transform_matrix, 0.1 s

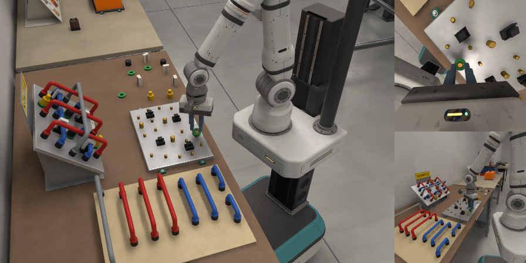R 333 -105 53, 0 0 -100, 64 -77 0, 20. Base. Camera 1025 783 978, -47 -60 -64, -79 62 0
matrix: 0.766 0.642 -0.003 0.333 0.642 -0.766 -0.004 -0.105 -0.005 0.001 -1.000 0.053; gripper: 0.020
base: 0.000 0.000 0.000

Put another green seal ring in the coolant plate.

matrix: 0.766 0.642 -0.004 0.333 0.642 -0.766 -0.004 -0.105 -0.006 0.001 -1.000 0.042
